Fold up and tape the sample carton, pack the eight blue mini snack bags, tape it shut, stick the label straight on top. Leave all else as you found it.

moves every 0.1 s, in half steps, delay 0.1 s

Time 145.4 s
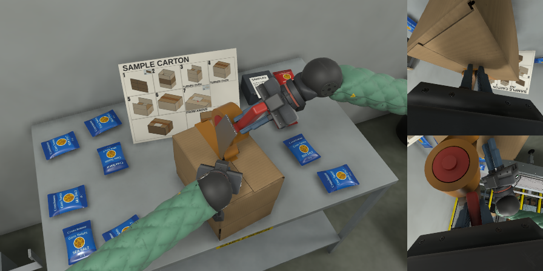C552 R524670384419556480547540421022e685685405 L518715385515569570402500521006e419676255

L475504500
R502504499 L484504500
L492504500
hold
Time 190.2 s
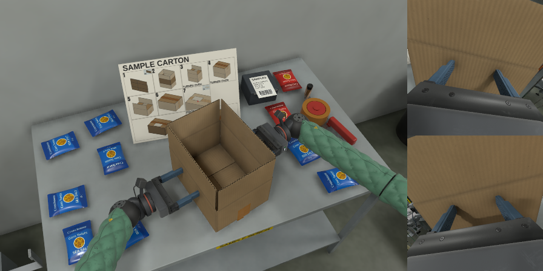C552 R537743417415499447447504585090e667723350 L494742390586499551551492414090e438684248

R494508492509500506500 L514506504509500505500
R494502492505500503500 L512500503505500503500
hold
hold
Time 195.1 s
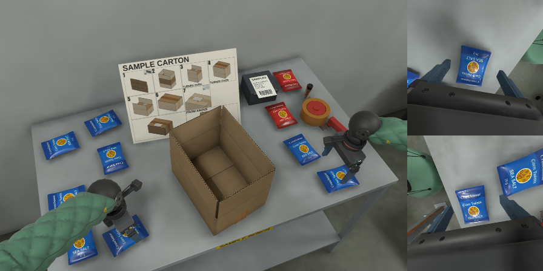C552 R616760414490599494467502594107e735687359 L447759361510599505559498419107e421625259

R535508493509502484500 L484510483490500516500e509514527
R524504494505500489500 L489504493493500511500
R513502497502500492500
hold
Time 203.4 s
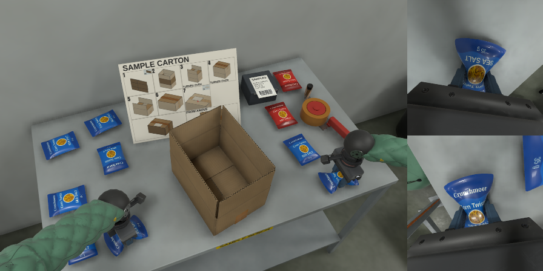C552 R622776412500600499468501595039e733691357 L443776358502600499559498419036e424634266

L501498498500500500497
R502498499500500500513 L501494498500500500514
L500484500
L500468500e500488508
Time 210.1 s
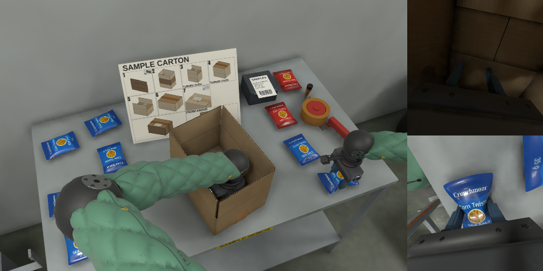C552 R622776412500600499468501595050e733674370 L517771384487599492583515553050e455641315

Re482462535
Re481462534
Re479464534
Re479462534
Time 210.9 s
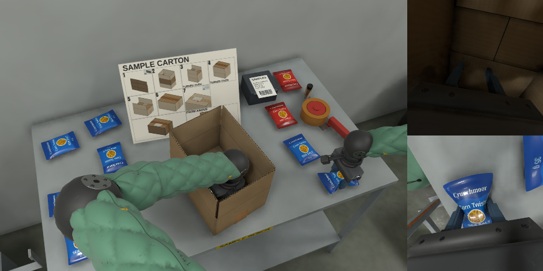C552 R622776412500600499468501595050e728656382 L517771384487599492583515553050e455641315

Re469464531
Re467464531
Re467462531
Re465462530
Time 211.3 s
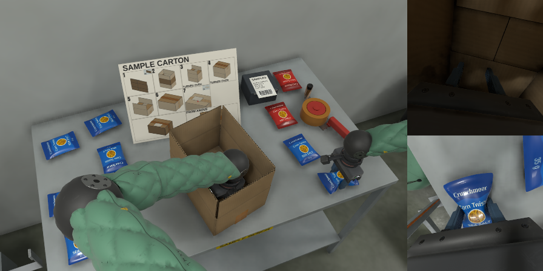C552 R622776412500600499468501595050e724648387 L517771384487599492583515553050e455641315

Re461460531
Re459460530
Re457460530
R501498498500500500500e463474523
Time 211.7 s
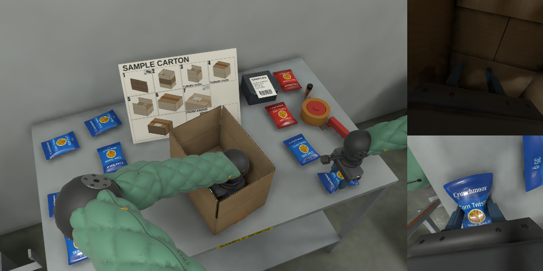C552 R622776412500600499468501595050e718638393 L517771384487599492583515553050e455641315

Re476490512
hold
hold
hold
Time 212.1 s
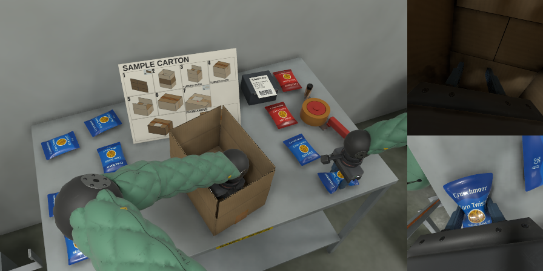C552 R622776413499600499468501595050e717636394 L517771384487599492583515553050e455641315

hold
R499496498500500500497
hold
hold
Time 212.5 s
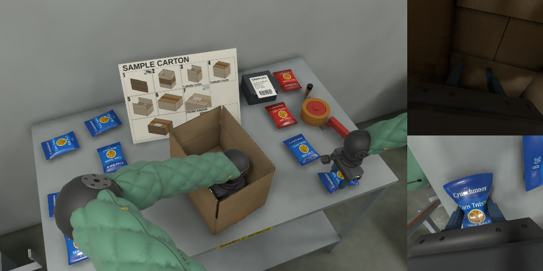C552 R622776413499600498468501595047e717636394 L517771384487599492583515553050e455641315

R499498498500500500497
hold
R501498498500500500497
hold
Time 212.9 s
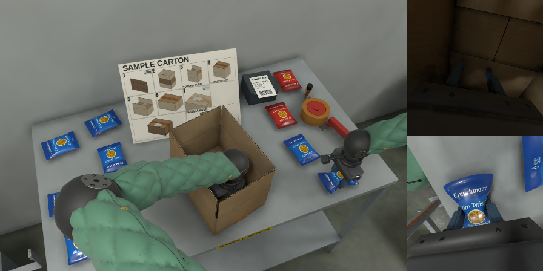C552 R622776413499600498468501595042e717636394 L517771384487599492583515553050e455641315

R501496496502500501497
hold
R499498498500500500497
R499498498
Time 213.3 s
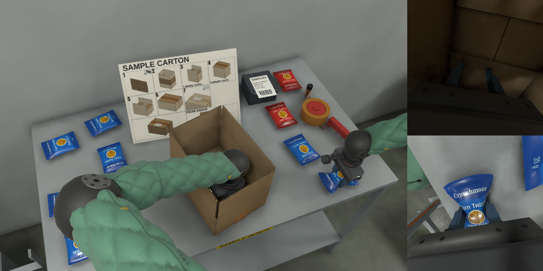C552 R622776413499600499468501595038e717636394 L517771384487599492583515553050e455641315

R499498498501500498497
hold
R499498498500500500497
hold
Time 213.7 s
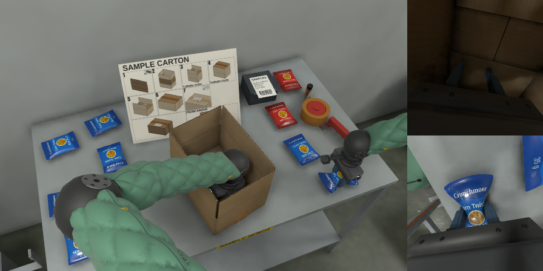C552 R622776413500600499468501595034e717636394 L517771384487599492583515553050e455641315

hold
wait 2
L500484500
L499470502
L499452504
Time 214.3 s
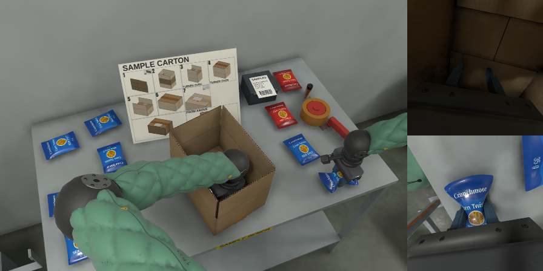C552 R622776413499600499468501595034e717636394 L517769384487599492583515553050e455640315

R501496496 L501440502
R499486498 L502424507e496460507
R499472498 L502410509
R497452497500502500500 L502402507
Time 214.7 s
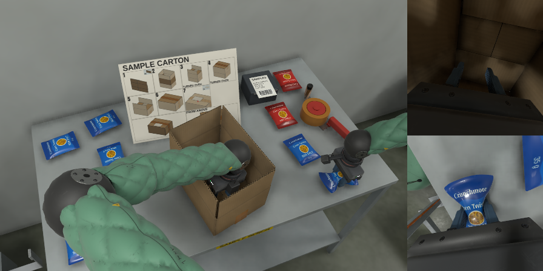C552 R622774413499600499468501595034e718636393 L517756386487599493583515553050e452630315

R493436496500504500500e503472503 L503404505
R481422493502512499500e496468507 L503404505
R467414493504520499500e489468510 L501404504
R457414491502526499500 L500406500
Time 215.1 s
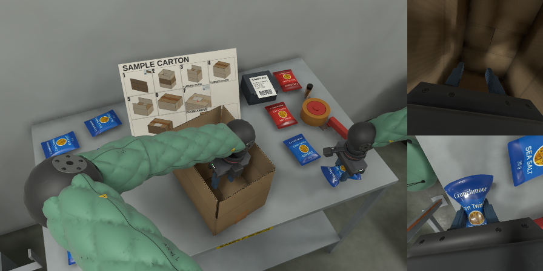C552 R620761412499600500474500597034e720629394 L518737388487599493583515553050e449620313

R455416492503528497500 L499406502500500500504
R501500498500498500500 L499502498
hold
L502536494498500499497
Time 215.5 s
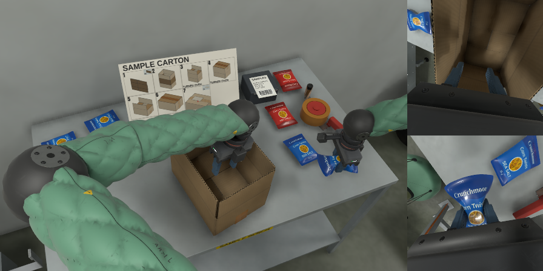C552 R617754411500600501481499598034e721628393 L518729388487599493583515553054e448618312

hold
hold
hold
hold
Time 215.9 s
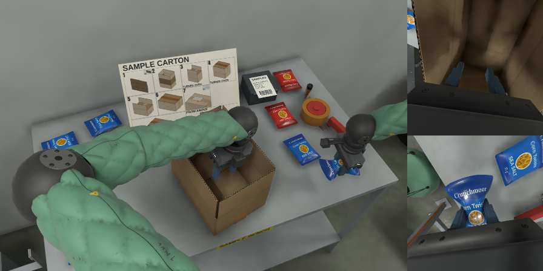C552 R617755412499600500480499598034e720628393 L518730388487599492583515553051e448618312

hold
R501496498500502500497 L499496498
R495488497500504500500e481496509 L499486498
R485476494502508499500 L499472498e505490505
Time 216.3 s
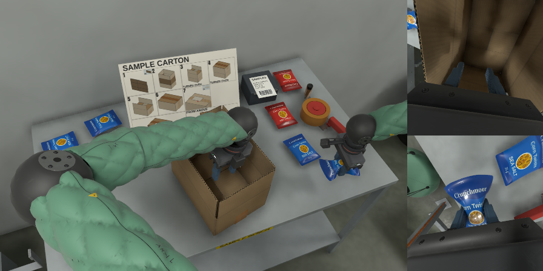C552 R617755412499600500481499598033e720627394 L518730388487599492583515553051e448617312

R473460493502514499497 L499454498e503478505
R465446491502520499500 L499438498
R460436487502526499500 L500426494
R453418491505530497500e464474517 L497410495500502500505
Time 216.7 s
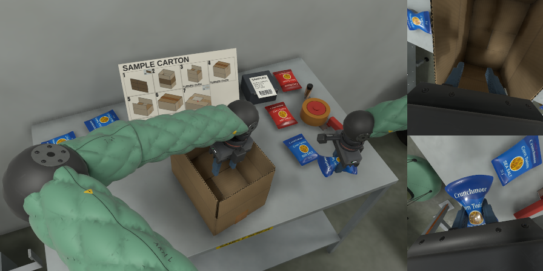C552 R612747411500600502492498600030e718624395 L518720388487599492583515553051e446610310

R449418490505532497500e462472519 L480416489500510500500
R449416490505532497500e460474518 L460432481501518498514
R450420487505532497500e458478518 L442458476499526498500
R501500498500498500500e491506504 L501500498500500500509
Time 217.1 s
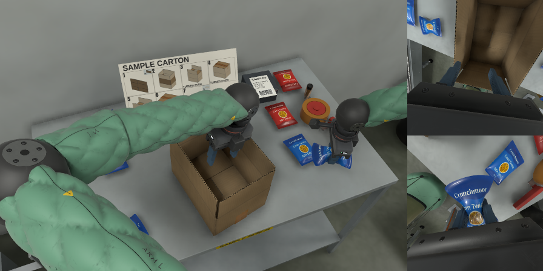C552 R602730409502600505515495599030e712618398 L513705386487599494588514546065e440602302

hold
hold
hold
hold
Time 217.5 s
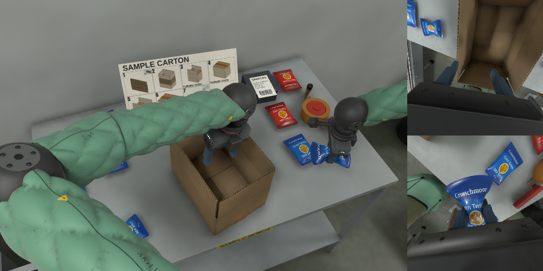C552 R603733410502600504511495599030e714619397 L514706387487599494587515548074e443603305

hold
hold
hold
hold
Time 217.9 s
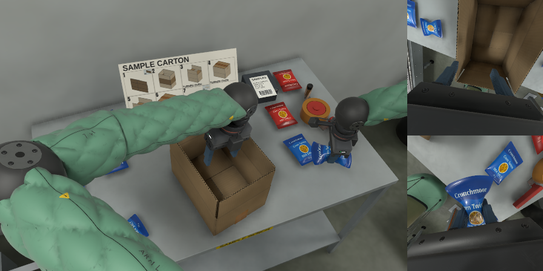C552 R603733409502600505511495599030e714619397 L514706386487599494587514548074e443603305

R495488497500506500500 L491496494500504500504
R487474494502510499500 L479494484501508498510
R475458493502514499500 L466490474501514498500
R465446491502520499500 L455488467501520498510
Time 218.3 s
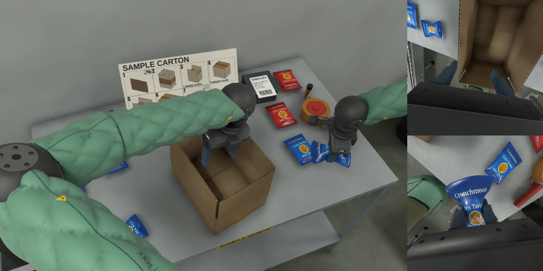C552 R602730409503600505515495599030e712618398 L512706385487599494588514544084e440603301

R455434490504526499500 L442486462499526498500
R447426490505530497500e449476520 L436488460499530496506e467494446
R435434487505532497500e434476524 L433496463499532496500
R423440486504532499500e419482526 L430502467499534496504
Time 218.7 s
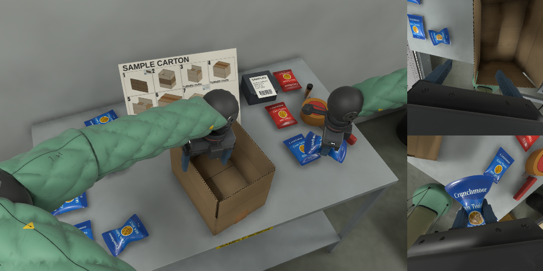C552 R593717407505600507534492594030e704613401 L500704378489599496596512527100e432601288

R416456482504530499500e406492527 L429510473499534496500
R413466479502528499500e401496523 L430518477499534496500
R410472480503528497500 L431520479499532498500
R410474482504526499500 L433522480499532498504
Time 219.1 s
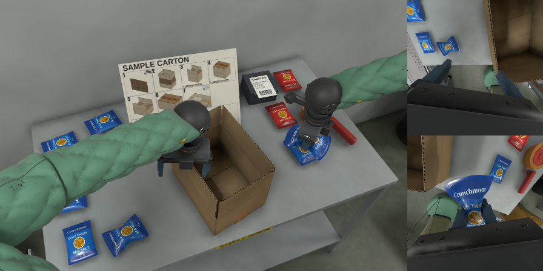C552 R575709404507599508553489584030e686610405 L485707373491600498600509502104e426602276

R410476482504526499500 L437528479499532496500
R408478482504526499500 L440538478499534496500
R408480482504526499500e391506506 L446546479499534498500
R409484484504524499500e394508503 L447552482499534498500
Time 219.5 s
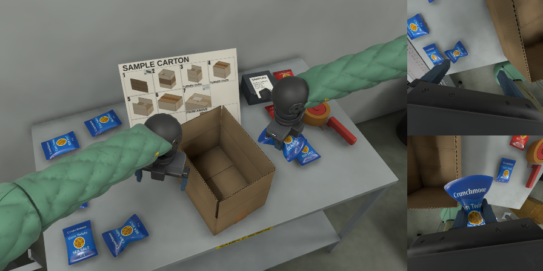C552 R556704400511599509568486572030e666611407 L472714369494600499597506479108e423607267

R413494485504524501500e395512499 L451556483499532496500
R413506483504526501500 L453562481499532496500
R422530483502524499500 L458568478501532496500
R436552485502520499500 L458574478501532496500
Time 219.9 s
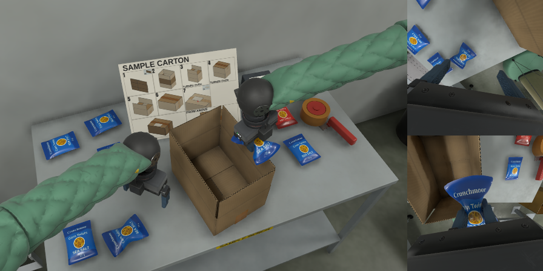C552 R537705397513599510579484559030e646613406 L461727366496600499590503456108e421612262

R459574489502512501500 L458578478501534496500e502538507
R485584496501506502500e455558490 L459576483499534498500
R501590498e470556490 L459570483499532498500
R504582499e474552489 L461562483501530496500e503540505
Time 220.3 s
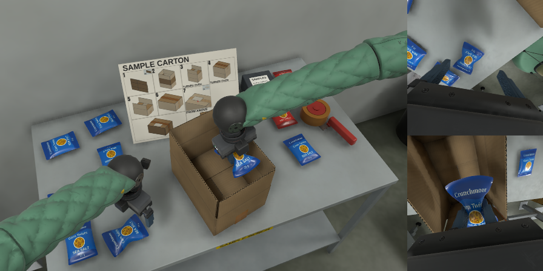C552 R529721395514599509584483552030e638623405 L452744362499600499577500436108e421617261

R505558495e479546492 L473544485501520498500
Re487526494
R502494499502500501500
R504496499
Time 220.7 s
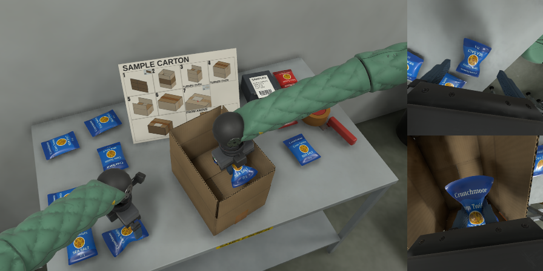C552 R530730395514599510584483552030e637627404 L447751360500600499569499428108e421620260

hold
hold
L502496499
R502496501 L504496499
